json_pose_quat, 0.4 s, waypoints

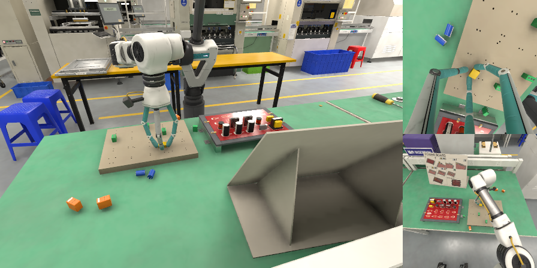R 806 -333 18, 0 0 -100, -98 19 -1, 21, tips 0 -11 199, 18 8 202, -18 8 202. Base. Camera 1366 -376 398, -81 26 -53, 30 95 0
{"arm": {"position": [0.806, -0.333, 0.018], "rotation": [0.001, -0.637, 0.770, -0.002], "gripper": 0.021, "thumb": [0.000, -0.011, 0.199], "index": [0.018, 0.008, 0.202], "middle": [-0.018, 0.008, 0.202]}, "base": [0.000, 0.000, 0.000]}

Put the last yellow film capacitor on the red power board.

{"arm": {"position": [0.789, -0.371, 0.065], "rotation": [-0.031, -0.550, 0.833, -0.054], "gripper": 0.007, "index": [0.011, 0.007, 0.201], "middle": [-0.011, 0.007, 0.201]}, "base": [0.000, 0.000, 0.001]}
